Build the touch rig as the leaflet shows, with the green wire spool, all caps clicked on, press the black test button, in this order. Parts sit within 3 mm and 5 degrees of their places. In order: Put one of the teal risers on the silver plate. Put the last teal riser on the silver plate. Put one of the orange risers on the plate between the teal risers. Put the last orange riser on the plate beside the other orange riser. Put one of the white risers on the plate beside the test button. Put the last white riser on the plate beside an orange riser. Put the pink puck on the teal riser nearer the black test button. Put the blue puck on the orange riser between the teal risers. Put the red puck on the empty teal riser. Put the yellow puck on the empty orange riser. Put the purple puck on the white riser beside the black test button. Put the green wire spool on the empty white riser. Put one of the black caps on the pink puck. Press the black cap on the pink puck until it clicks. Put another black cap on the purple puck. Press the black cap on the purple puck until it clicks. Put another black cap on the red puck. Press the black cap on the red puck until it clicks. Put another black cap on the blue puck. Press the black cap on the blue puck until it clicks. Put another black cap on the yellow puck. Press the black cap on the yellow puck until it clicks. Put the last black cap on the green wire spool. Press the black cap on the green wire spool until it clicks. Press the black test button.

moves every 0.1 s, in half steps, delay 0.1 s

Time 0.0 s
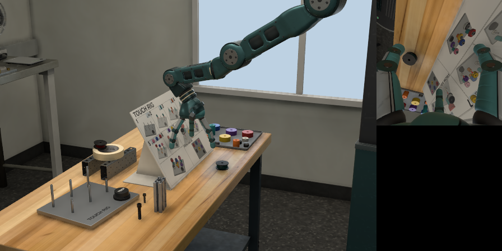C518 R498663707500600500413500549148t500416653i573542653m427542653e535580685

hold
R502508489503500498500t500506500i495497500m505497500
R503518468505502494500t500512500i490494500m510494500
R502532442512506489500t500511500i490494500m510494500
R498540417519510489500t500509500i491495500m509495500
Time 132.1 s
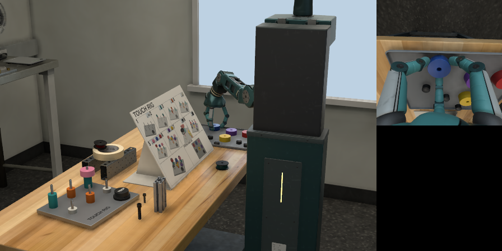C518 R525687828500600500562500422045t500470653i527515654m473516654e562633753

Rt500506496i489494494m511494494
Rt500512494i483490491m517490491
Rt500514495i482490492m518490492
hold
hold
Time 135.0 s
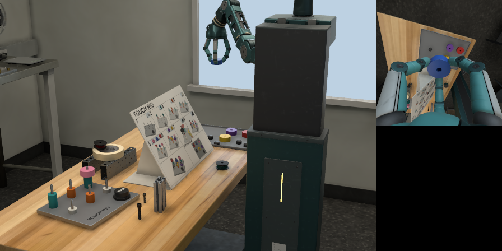C518 R527611826500600500578500437043t500470652i526515653m474515652e560591765

B499500500
B491500499
B477500496
B462500492
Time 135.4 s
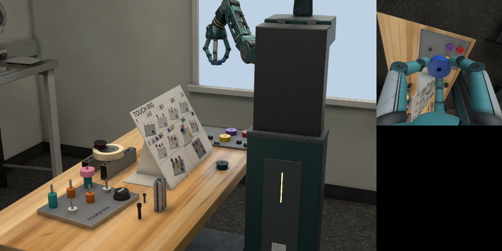C518 R527612825500600500578499437043t500470652i526515653m474515652e559591763

B451501489
B446501488
B448501489
B455500491
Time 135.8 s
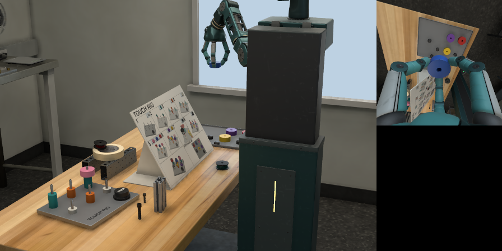C518 R524611808500600500576500435043t500470652i526515653m474515652e555591746

B468500494
B484500497
B496500501
B501500509
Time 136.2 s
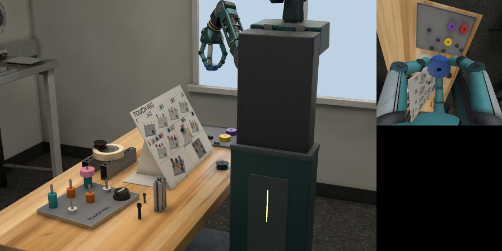C518 R520611795501600500574500433043t500470652i526515653m474515652e551592733

B501500518
B500500527
R494496493 B500500536
R495496496 B500500543
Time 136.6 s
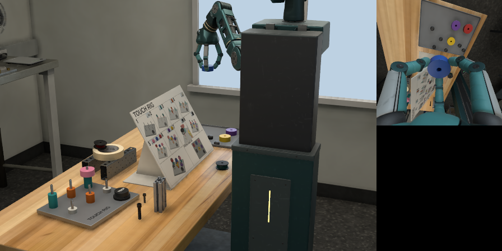C518 R514612794500600500577500437043t500470652i526515653m474515652e546592732

B500500550
R501502503 B500500556
R498500499 B500500563
B500500568
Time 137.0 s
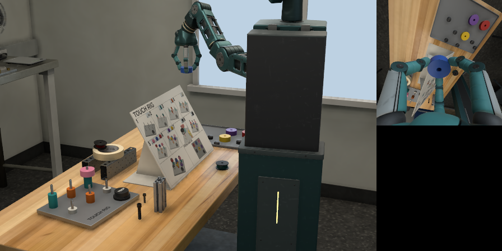C518 R491611784500600500586500449043t500470652i526515653m474515652e532591728

B500500573
B500500576
R500500500500498500500 B500500579
B500500581
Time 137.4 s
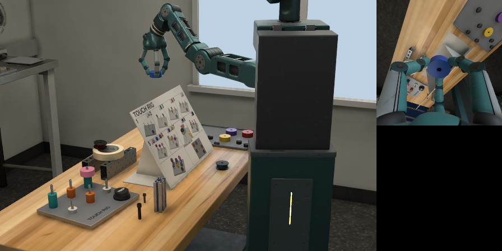C518 R459611763501600500595500468043t500470652i526515653m474515652e512591717

B500500583
B500500584
B500500583
B500500581
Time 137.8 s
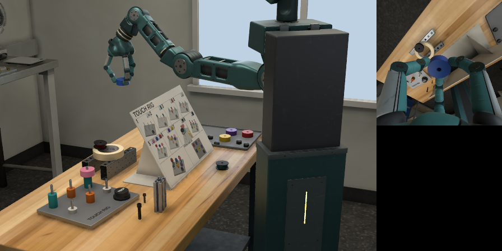C518 R431611732501600500600499494043t500470652i526515653m474515652e493591701

B500500578
B500500575
B500500571
B500500567
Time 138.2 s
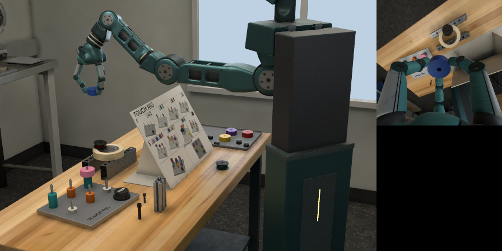C518 R412611697501600500598499517043t500470652i526515653m474515652e480591681

B500500561
R502500502 B500500554
B500500547
R500498504 B500500540
